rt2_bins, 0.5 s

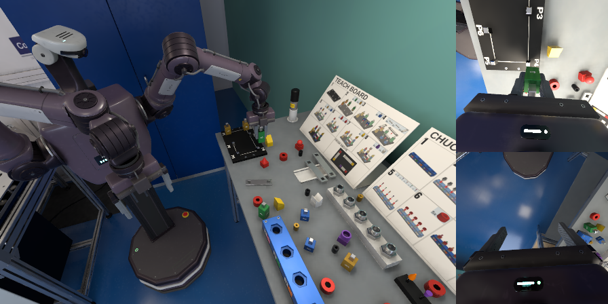R 443 4 258, 0 0 -100, 0 100 0, 110. L 334 541 108, -1 0 -100, 48 88 0, 28. Base. Camera 873 -18 707, -62 43 -66, 64 76 -11

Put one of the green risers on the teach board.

0 128 128 128 128 128 128 0 51 156 127 127 127 135 255 128 128 128
